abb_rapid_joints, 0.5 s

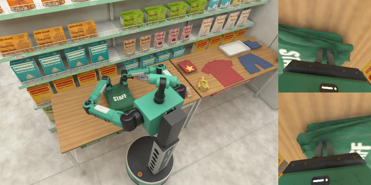R joints 75 21 -90 80 78 -77 -21, 644 -46 865, 2 8 -100, -99 16 -1, 14. L joints 71 26 -83 76 -102 81 130, 671 115 866, -2 -9 -100, 99 -17 0, 14. Torso joints 673. Base. Camera -471 596 2359, 50 -39 -77, -57 -82 4
T_ROB_R: MoveAbsJ [74.7,20.7,-90.4,80.2,78.1,-77.1,-20.5], vmax, fine, tool0;
T_ROB_R: g_MoveTo 13.6;
T_ROB_L: MoveAbsJ [71.2,25.6,-83.1,76.5,-102.5,81.3,130.4], vmax, fine, tool0;
T_ROB_L: g_MoveTo 14.1;
Set_torso [672.8];
Set_base [0.0,0.0,0.0];

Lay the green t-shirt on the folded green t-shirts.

T_ROB_R: MoveAbsJ [74.5,20.4,-90.2,78.4,78.2,-76.9,-22.1], vmax, fine, tool0;
T_ROB_L: MoveAbsJ [71.3,24.7,-83.0,74.0,-102.3,81.1,128.9], vmax, fine, tool0;
